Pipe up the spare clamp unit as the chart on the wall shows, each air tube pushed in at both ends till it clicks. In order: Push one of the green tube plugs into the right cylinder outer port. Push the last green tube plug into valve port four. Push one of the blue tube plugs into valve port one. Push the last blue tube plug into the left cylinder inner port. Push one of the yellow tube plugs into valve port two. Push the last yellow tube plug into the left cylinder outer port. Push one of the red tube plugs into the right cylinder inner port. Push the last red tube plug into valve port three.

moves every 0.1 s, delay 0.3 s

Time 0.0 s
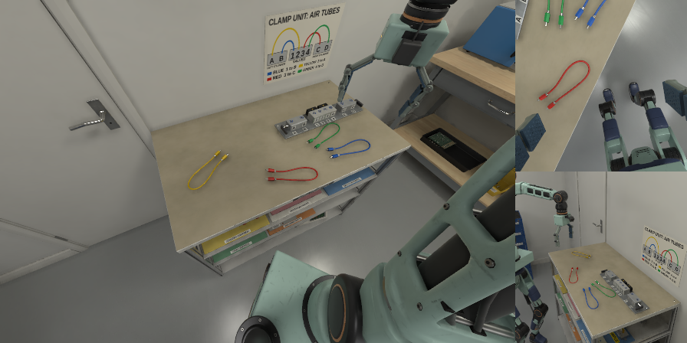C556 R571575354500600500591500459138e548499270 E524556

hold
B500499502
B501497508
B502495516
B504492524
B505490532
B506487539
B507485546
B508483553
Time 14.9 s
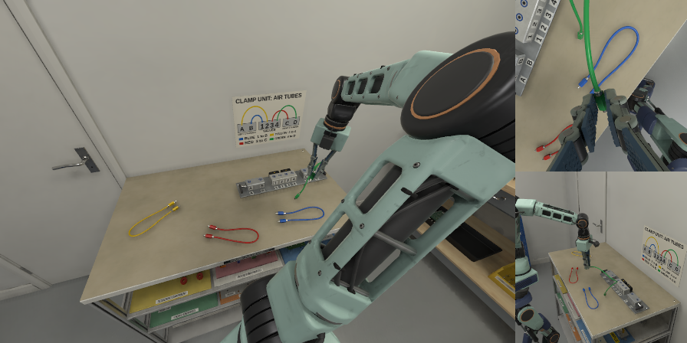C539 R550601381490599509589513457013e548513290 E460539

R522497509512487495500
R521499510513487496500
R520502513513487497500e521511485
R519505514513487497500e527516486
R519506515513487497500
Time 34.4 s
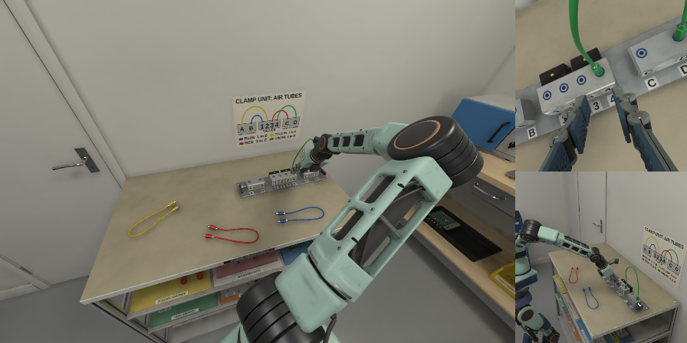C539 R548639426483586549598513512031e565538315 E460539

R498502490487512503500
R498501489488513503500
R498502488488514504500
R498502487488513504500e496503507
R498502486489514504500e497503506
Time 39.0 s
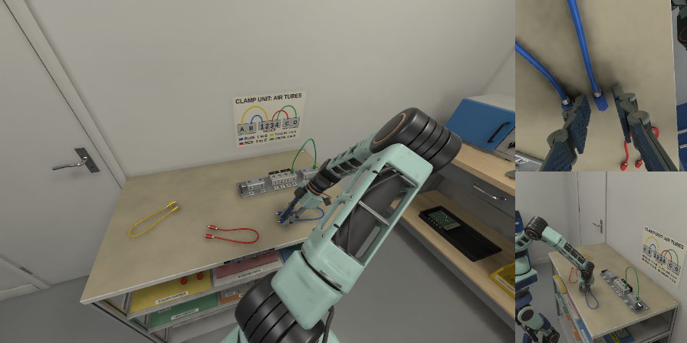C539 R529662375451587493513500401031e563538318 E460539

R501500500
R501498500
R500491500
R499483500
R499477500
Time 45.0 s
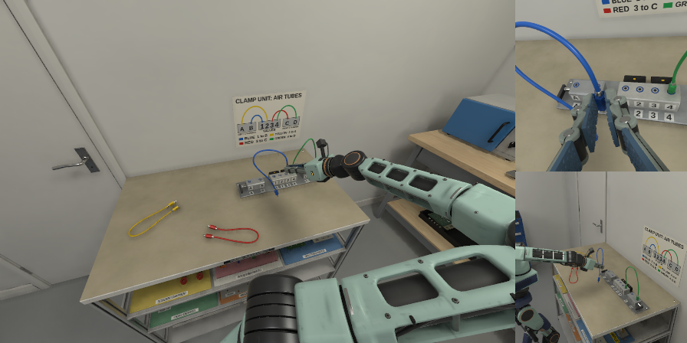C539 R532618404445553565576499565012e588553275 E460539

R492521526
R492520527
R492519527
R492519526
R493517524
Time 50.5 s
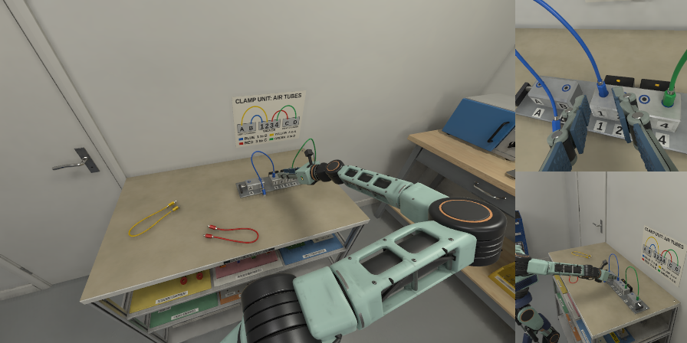C539 R530638423449559563575495566031e587562301 E460539

R484494496487508490500
R475494488487509491500
R469497480487509493500
R465500476488510496500
R466504477489510497500
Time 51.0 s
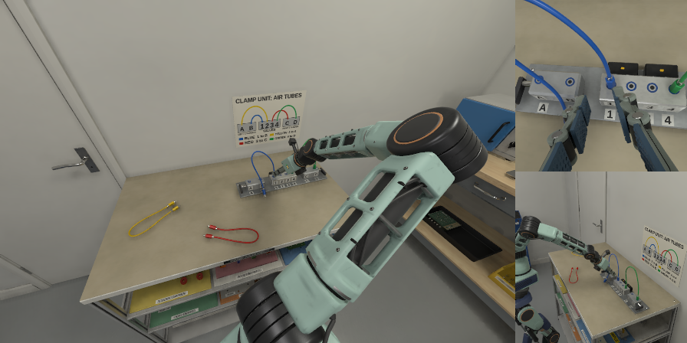C539 R521636420470580552583495556031e558530313 E460539

R473512485490508497500
R482517495491506498500
R491517502494504499500
R496513503496502499500
hold
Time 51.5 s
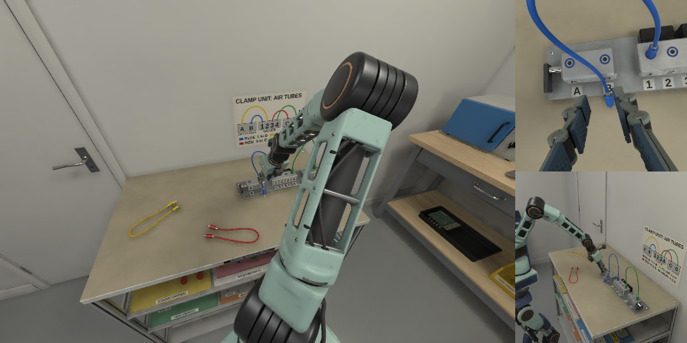C539 R506640411482590539591500542031e533519319 E460539

R500501501
R501500500
hold
R501503501499500500500
R503511504496499500500e509511511
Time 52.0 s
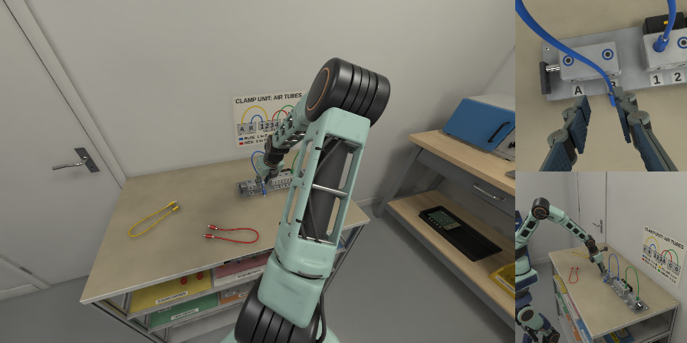C539 R504643412484592536591500541031e531521323 E460539

R506519507493499501500
R507522508493499501500
R504521506494499501500
R502519504496499501500
R501517503
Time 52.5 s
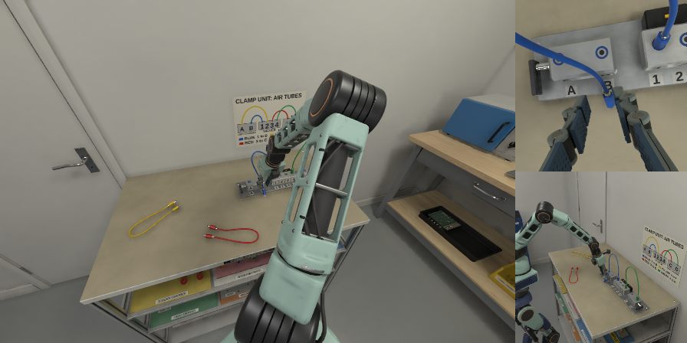C539 R506649414483594529591504541031e534526327 E460539

R500514501
R499511500
R499507500
hold
hold
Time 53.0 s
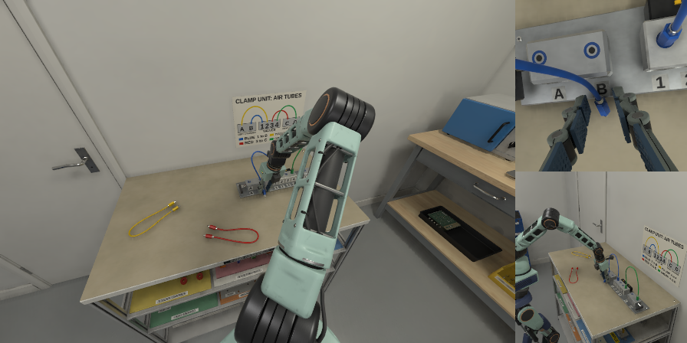C539 R507658416481595524590507542031e537534334 E460539

R500499500500500500468
hold
hold
hold
hold
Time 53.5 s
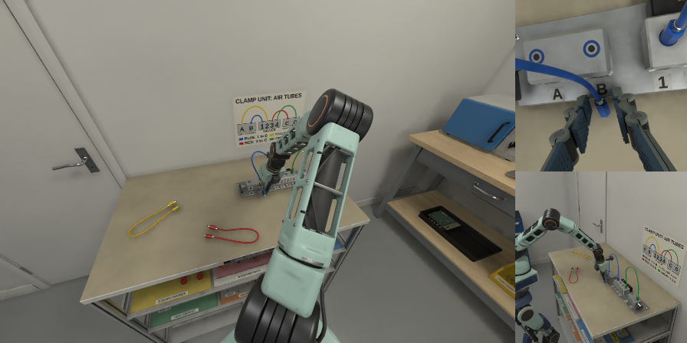C539 R507659416481595524590507542023e537535335 E460539

hold
R500498500
R500488500502500500500
R499477500505501502500
R499470501510501503500
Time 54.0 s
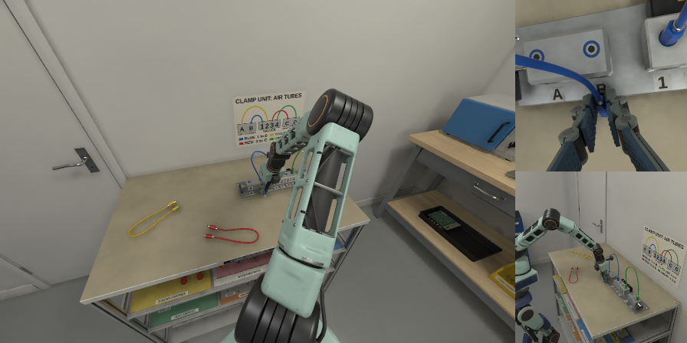C539 R507659416481595524590507542013e537535335 E460539

R500471503513502505500
R498479506515502506500
R498487508517502506500
R498492507517503506500
R498493505517503506500
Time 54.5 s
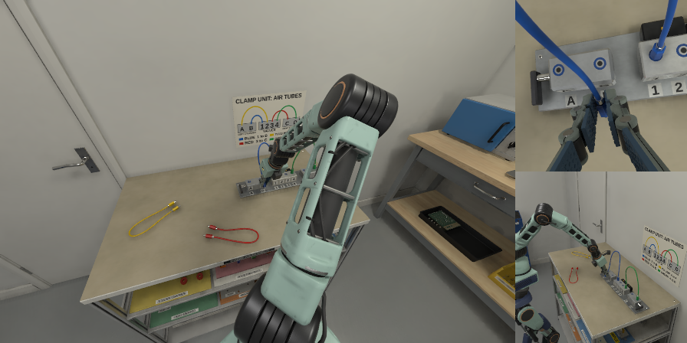C539 R507646417477589540591505541013e539527327 E460539

R499493504515503505500
R499494503514503504500
R499495502514503504500
R499495505513503504500
R496498513510502503500
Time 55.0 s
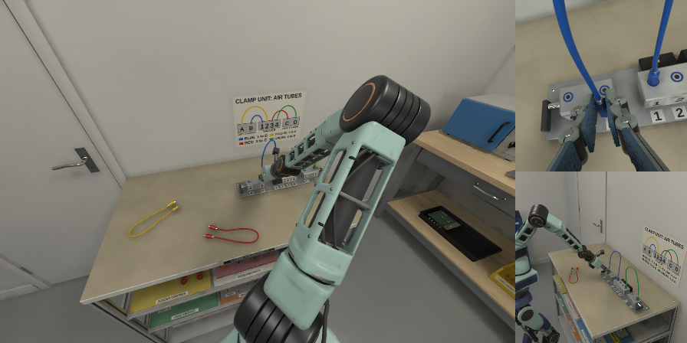C539 R506642420473568568593501536013e547527320 E460539

R494503519507502502500
R494505518
R496504513
R498502506
R500500502
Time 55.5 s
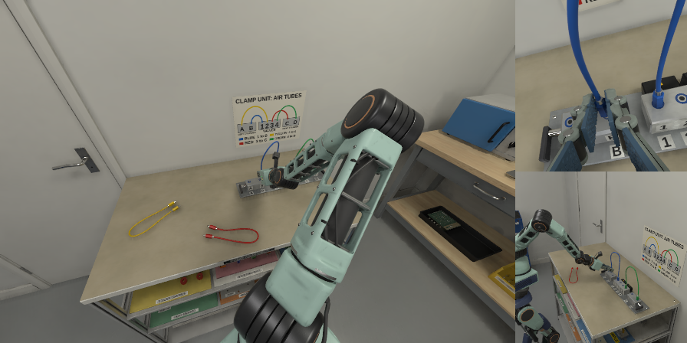C539 R504641426473555579595500533013e550532324 E460539

hold
hold
R500504500
R500509500
R500510500
R500508499
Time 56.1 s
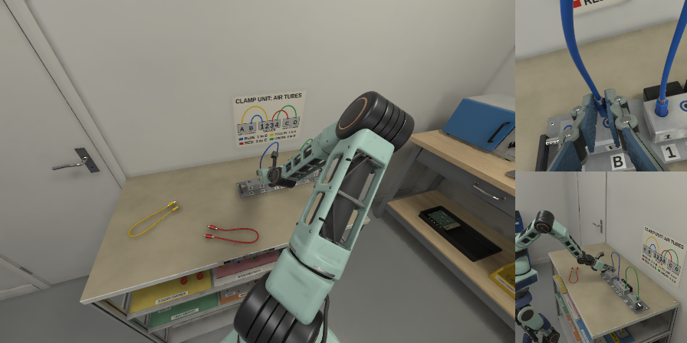C539 R503642429473555579595500532013e549534327 E460539

R500506499
R500506499
R500504500
hold
hold
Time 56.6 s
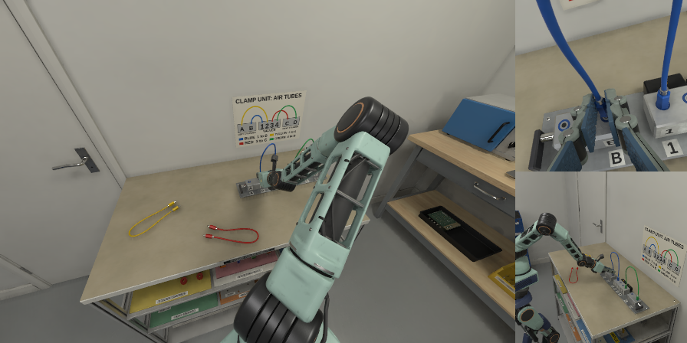C539 R503647429473554579595500532013e550537330 E460539

R500505500
R500508500
R501510500
R501511500
R501512500
R500511500
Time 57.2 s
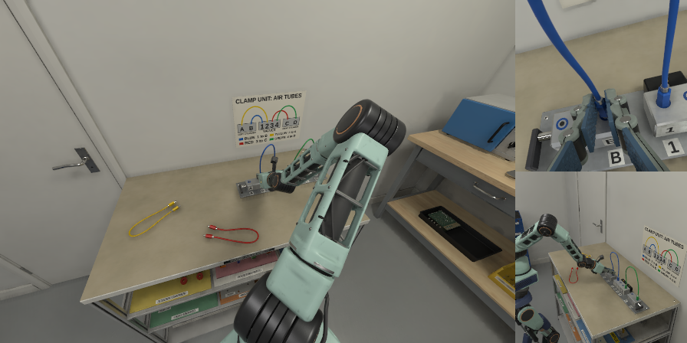C539 R503648429473554580595500532013e550539331 E460539

hold
hold
R500507500
R500504500
R500501500
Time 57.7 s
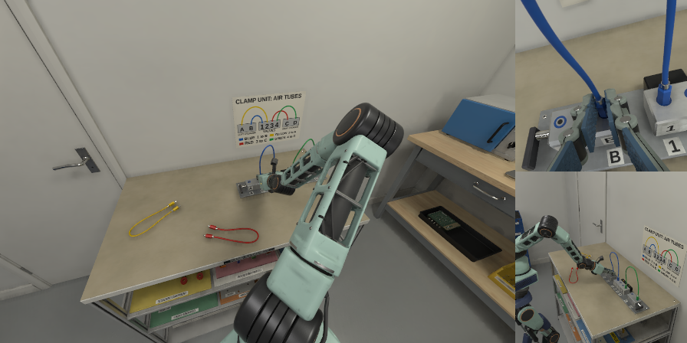C539 R503649430472553580595500533013e551540332 E460539

R500499500
hold
hold
R500499499500500500515
R500499499500500500510
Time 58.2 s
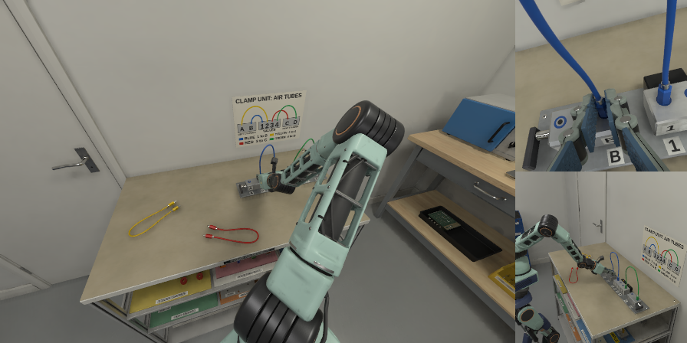C539 R503649429473555579595500532013e550539331 E460539

hold
R500499500
R502496496
R505489488
R505481477499499500509
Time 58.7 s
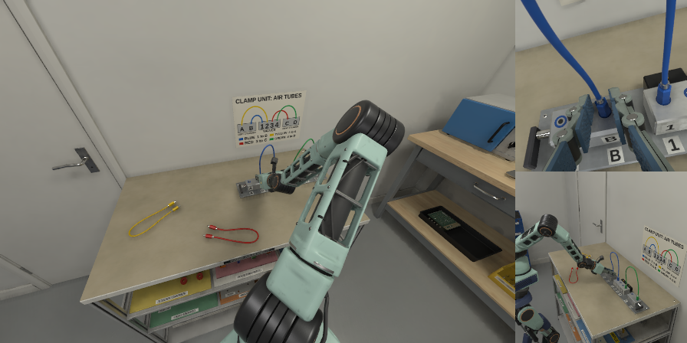C539 R503649429473555579595500532023e550539331 E460539

R501476468498496499500
R489481469496492498500
R472494477492488497500
R460505486490485496500
R457509490490484495500
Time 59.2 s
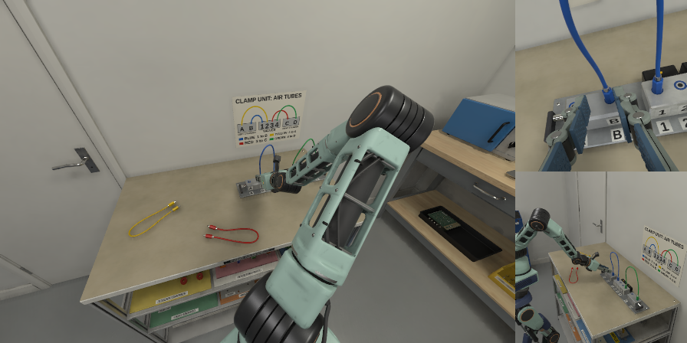C539 R504640418470557577593500536032e551531322 E460539

R457509489490484495500
R458507489491484494500
R459507489491484493500
R459508489491484493500
R461508490492484493500
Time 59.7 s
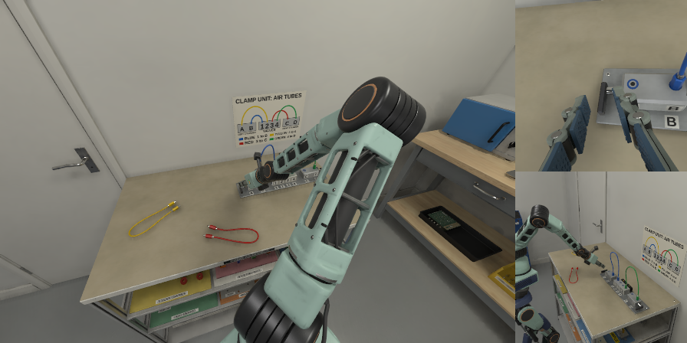C539 R483643410457572555580501560032e546528322 E460539

R461506490493484492500
R461505489493485492500
R462505490494485492500
R464505490494484491500
R465503491495484490500
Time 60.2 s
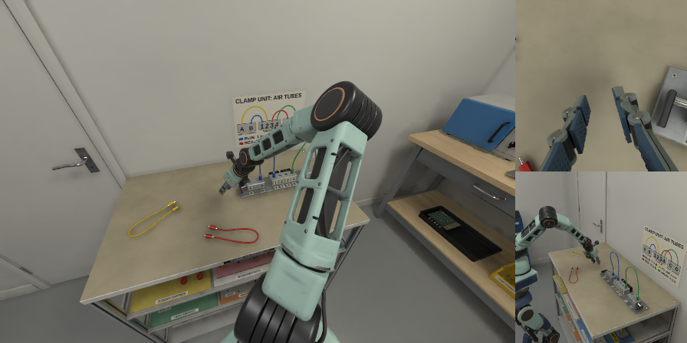C539 R461647404456585530558502581032e538531331 E460539

R465502491496484490500
R466502491496485490500
R468503492497485490500
R468502492498484489500
R469501491499484489500
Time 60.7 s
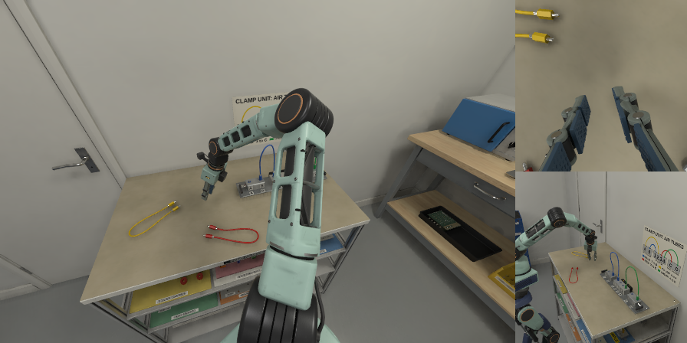C539 R441649399467594508531503595032e522537342 E460539

R470500492499485489500
R471500492500485489500
R472499492501484490500
R472497492502484490500
R474497493502485489500
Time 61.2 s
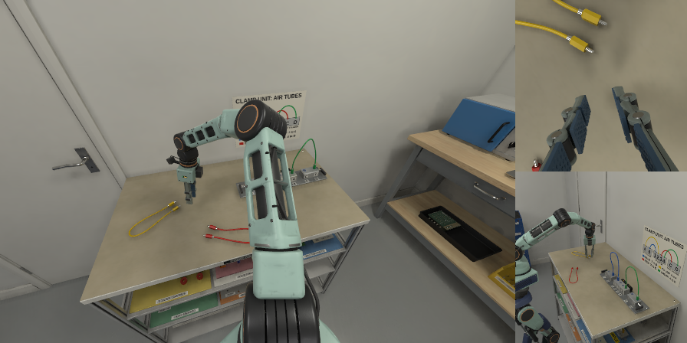C539 R424649394486599497503503600032e500544348 E460539

R474497493503485489500
R475496492504484490500
R476495492504484491500
R476496493505484490500
R476496494506484490500
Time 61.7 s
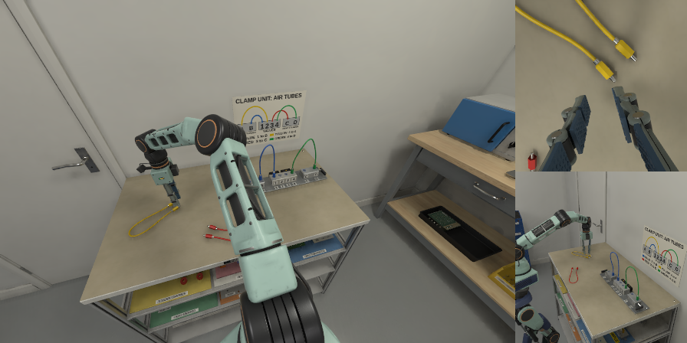C539 R409648390507600500473502596032e478551347 E460539

R476496493506485491500
R476495493506484492500
R476496494507484492500
R477496494508485492500
R478498495508485493500
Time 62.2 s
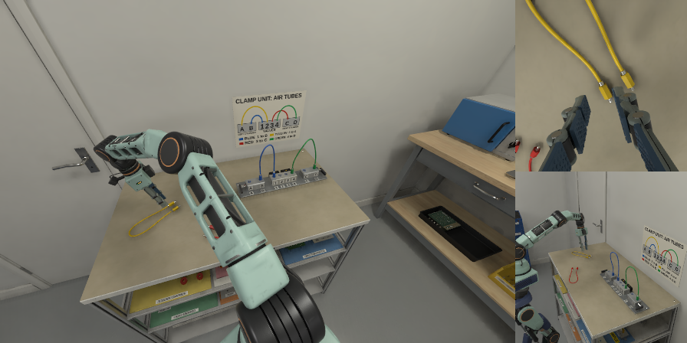C539 R396645386523596513446501584032e458557339 E460539

R484504498507486494500e485507489
R492511503506488495500e493507496
R499515506505490496500
R502515506504493498500
R503510505
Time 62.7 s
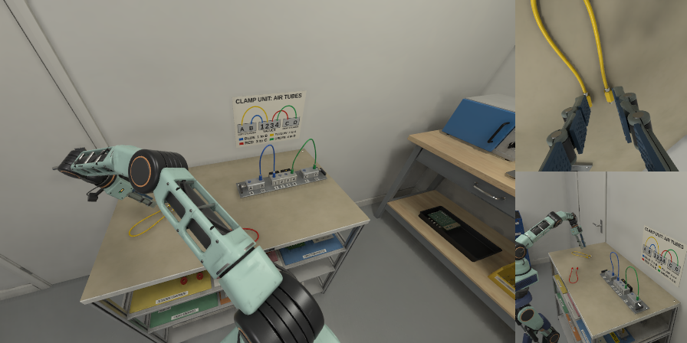C539 R385645385529590533425501566032e445562331 E460539

R502504503501499500500
hold
hold
hold
R506506507500503500500
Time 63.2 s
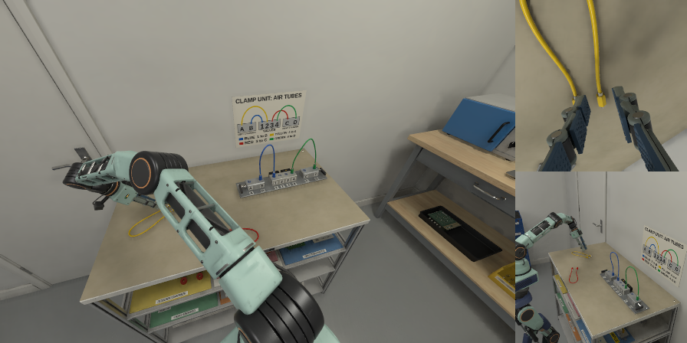C539 R386650387529587540419500559032e445563331 E460539

R512512514501506499500
R514515517501508499500
R514515516501507499500
R511514513500505500500
R508513510
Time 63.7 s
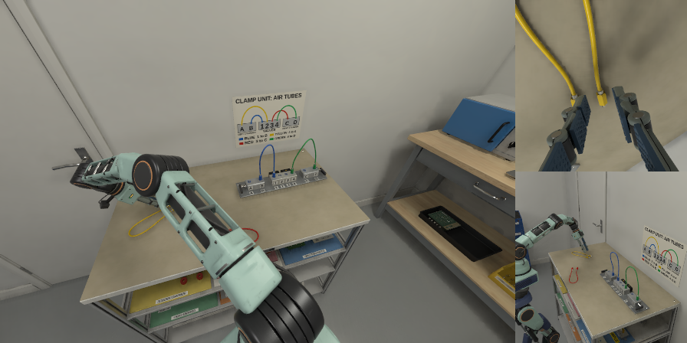C539 R389654391532586539423500564032e444566332 E460539

R506511508
R506510505
R503506502501500500500
hold
hold
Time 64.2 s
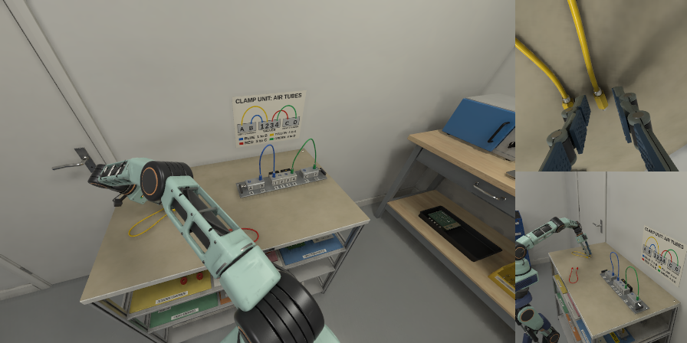C539 R394661397535586536427500568032e445572334 E460539

hold
R500500500500500500468
hold
hold
hold
hold
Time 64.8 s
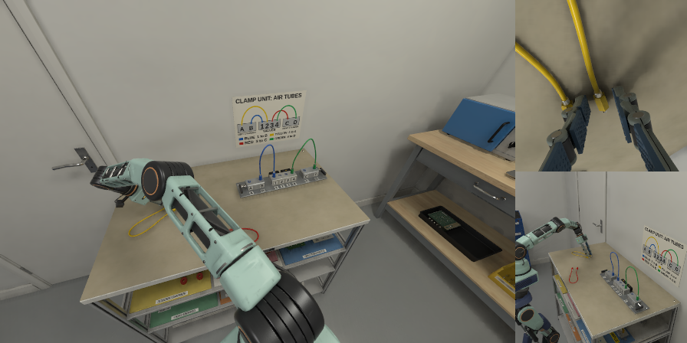C539 R395662397535586537427500568032e445572335 E460539

hold
R500495500
R500486501
R500479501
R500476500
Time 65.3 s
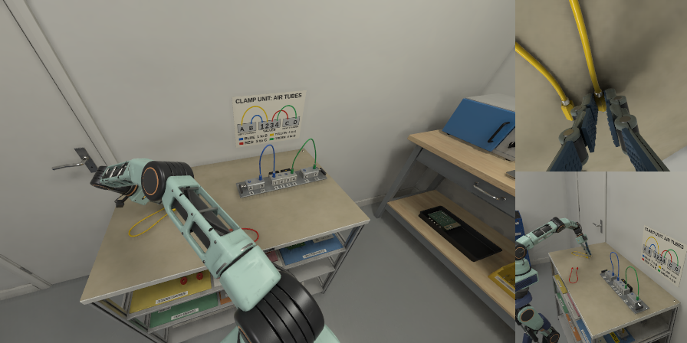C539 R395662397535586537427500568012e445572335 E460539

R500479500
R500485500
R500491501
R500496500
hold
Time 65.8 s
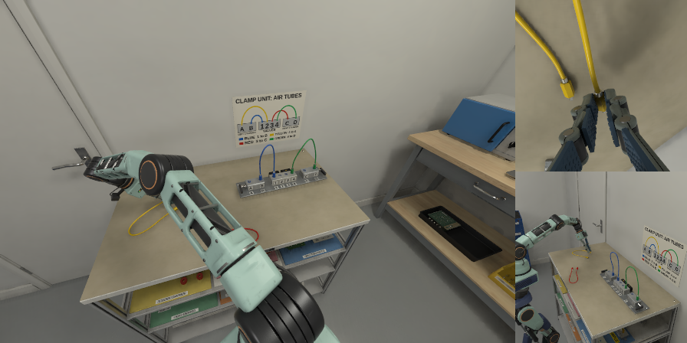C539 R395652397534586537427500568012e446566334 E460539

hold
hold
R505490501499501501500
R511478503498502502500e515484507
R518465504497504504500
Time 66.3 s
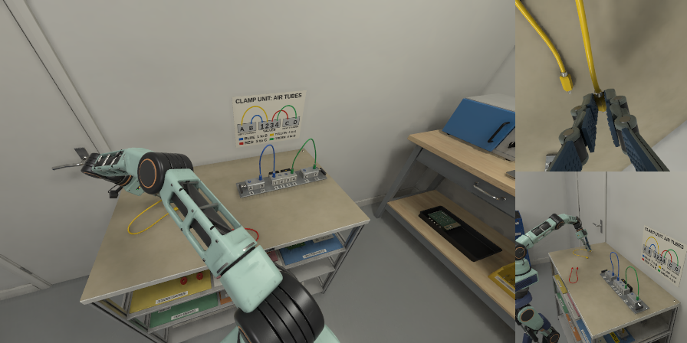C539 R395649397535586537427500568012e446565334 E460539

R524460505495505505500
R528457505494505507500
R532458505494506508500
R535461504493508509500
R538464503492509510500
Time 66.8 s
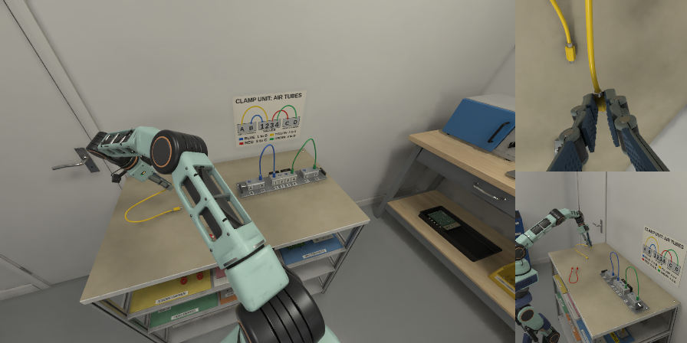C539 R405631399529591530432498573012e460550337 E460539

R541467504492509512500e552473503
R543470503492509513500
R544476503492510514500
R543481502492510515500
R543486501493510515500
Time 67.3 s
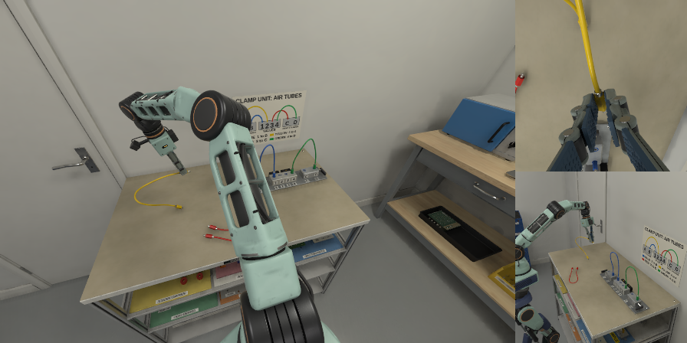C539 R424614401515598516443495582012e481536338 E460539

R543489500494510515500
R542490500495510515500
R542491501495510515500
R543493501495510515500e548497485
R544495502496511515500
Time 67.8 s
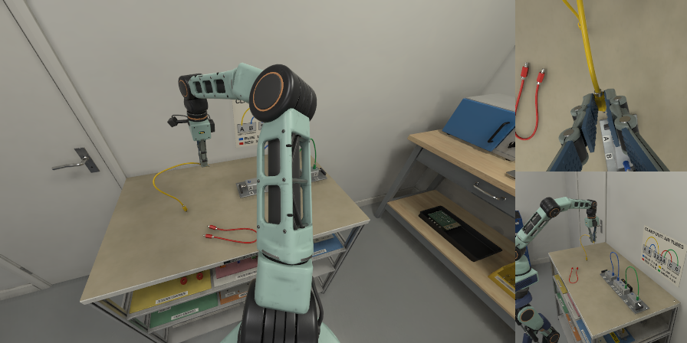C539 R448605402488599504462492592012e510525333 E460539

R545496502497512515500
R545498502497512514500
R546500502497512513500
R546501503498513513500
R547502503499514513500
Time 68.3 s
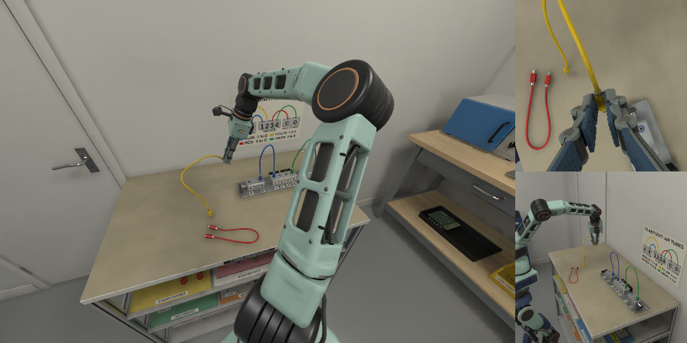C539 R474602402459591504487490599012e539523321 E460539

R548503504500514512500
R548506505500514511500
R548507505500515511500
R549509505501515511500e533517478
R550509506502516510500e532519478
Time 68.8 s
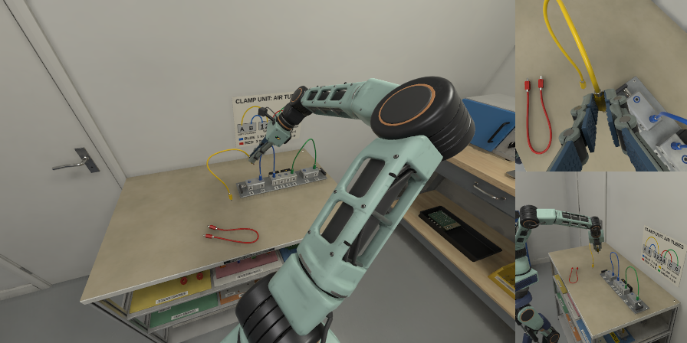C539 R498603404443581515513491599012e554525311 E460539

R551509507502516510500e529519478
R549510507502515510500
R545513507503515509500
R539518508504515509500
R524527510505513509500
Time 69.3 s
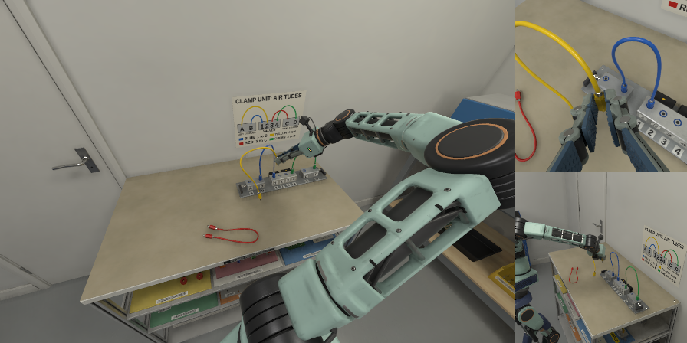C539 R525608407435567535543494590012e571535299 E460539

R509534514505511508500
R498535517504507505500
R494532519503505503500
R493528523502503501500
R492525525
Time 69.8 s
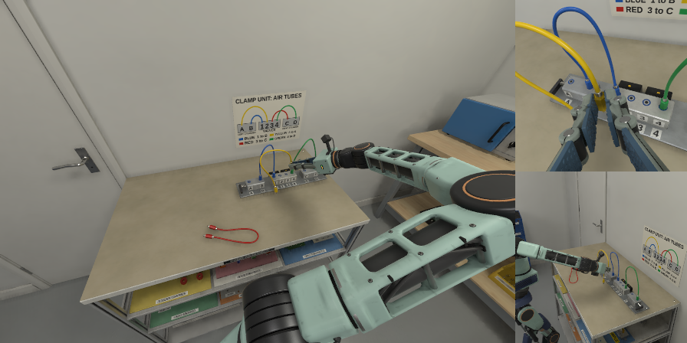C539 R539621413435553555563497577012e584550292 E460539

R491523526500501500500
R492522525
R493520524
R494518521
R495513516
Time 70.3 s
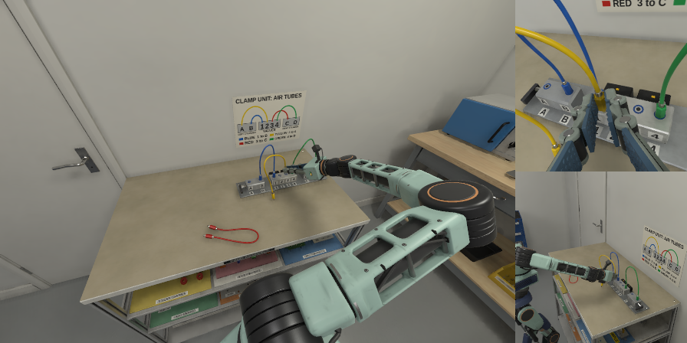C539 R534637428436550558566496575012e586567307 E460539

R496508510
R498504505
hold
hold
hold
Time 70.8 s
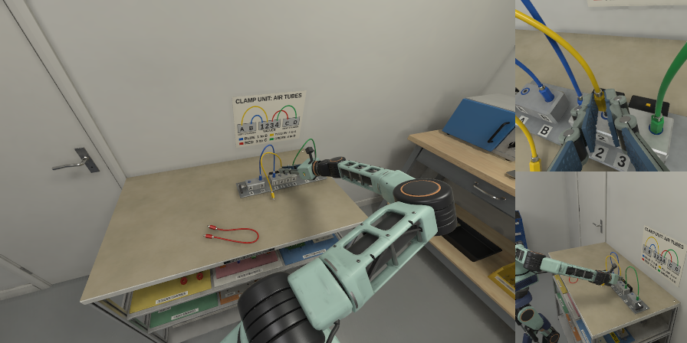C539 R532644435436550559566496575012e584572314 E460539

hold
R499504501
R498509501
R499511501
R500508501
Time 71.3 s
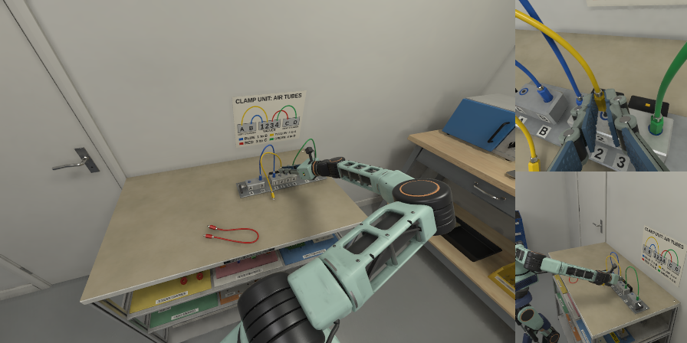C539 R532644435437550559566496575012e584572314 E460539

R500504500
R500502500
hold
hold
hold
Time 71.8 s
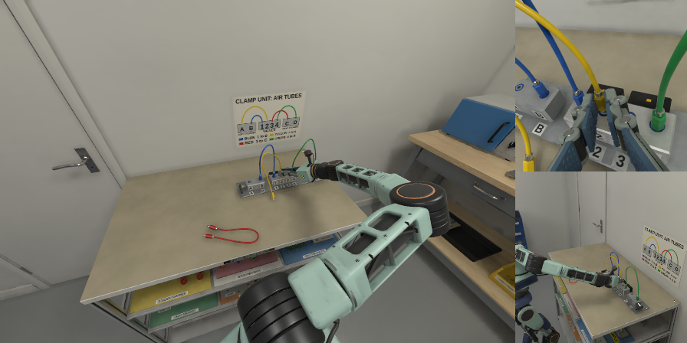C539 R531647436436550559566496575012e584575315 E460539

R500505500
R500509500
R500511500
R500511500
R500512500
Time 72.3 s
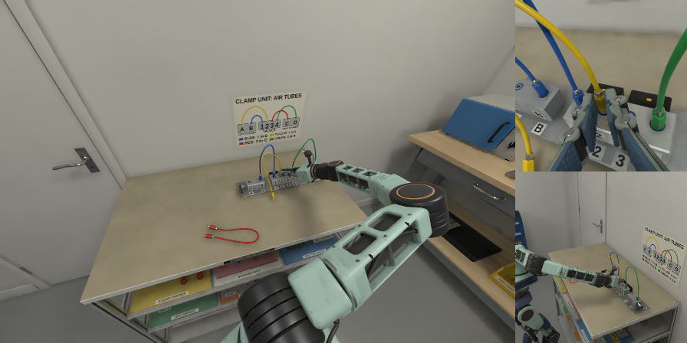C539 R532648436436550559566496575012e584576316 E460539

R500511500
hold
hold
R499507500
R499504500
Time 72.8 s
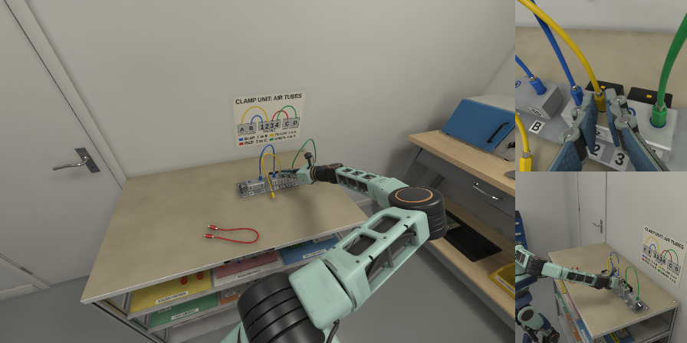C539 R532650436436548560566496575012e584579316 E460539

R499501500
R499499500
R500498500
hold
hold
R500499500500500500514
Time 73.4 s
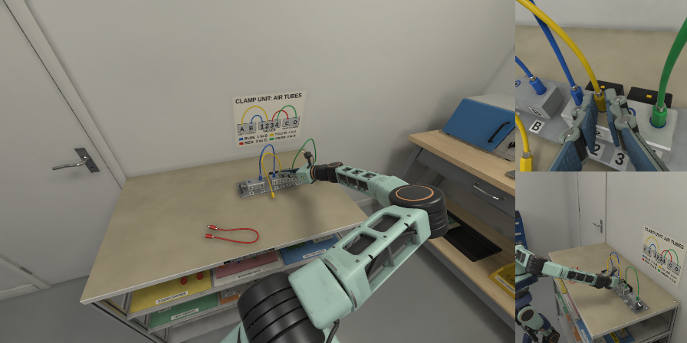C539 R531650436437550559566496575012e584577315 E460539

R500499500500500500510
hold
hold
hold
hold
hold
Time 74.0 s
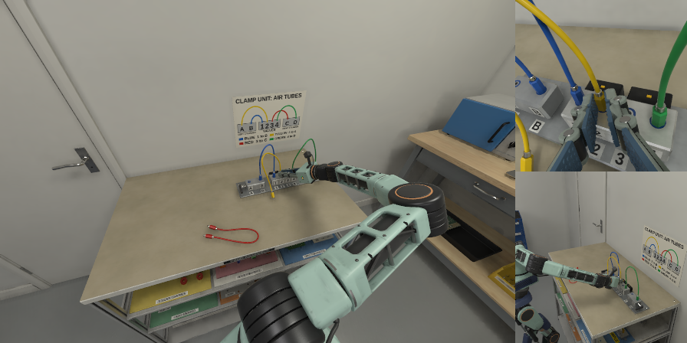C539 R531650436437550559566496575013e584576316 E460539

hold
R503497497
R509491491
R516483484500500500509
R521477477499501498500
R514478478495503495500
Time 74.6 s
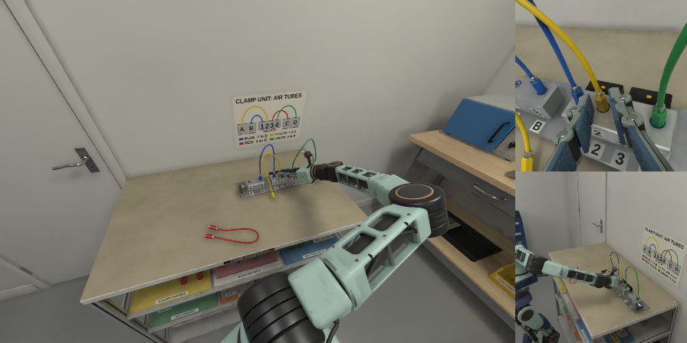C539 R532649435437550559566496575022e584576315 E460539

R498486485491506492500
R486494491489507490500
R482498493488508489500
R483498494487508489500
R482498494487508490500
